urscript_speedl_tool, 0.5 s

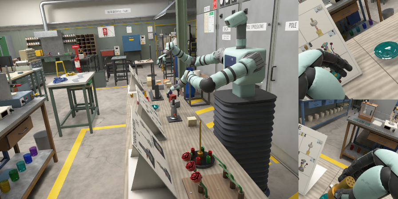R 87 278 1747, 7 86 -50, -99 0 -13, 10, tips 12 27 105, 19 48 105, 5 50 105. L 148 473 1542, -4 93 37, 100 1 9, 61, tips 13 -3 105, 20 -76 105, 5 -76 106. Base. Camera 629, -2 30 95, 100 8 0

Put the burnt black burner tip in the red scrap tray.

speedl(in_tool([0.000, -0.001, 0.000, 0.00, 0.00, 0.00]), a=5) # right
rq_move(255) # right
set_thumb([0.000, 0.000, 0.000]) # right
set_index([0.000, 0.000, 0.000]) # right
set_middle([0.000, 0.000, 0.000]) # right
speedl(in_tool([-0.139, -0.031, -0.094, 0.31, 1.03, -0.38]), a=5) # left
rq_move(111) # left
set_thumb([0.000, -0.012, 0.000]) # left
set_index([0.000, 0.013, 0.000]) # left
set_middle([0.000, 0.015, -0.001]) # left
set_base([0.000, 0.000, 0.000])
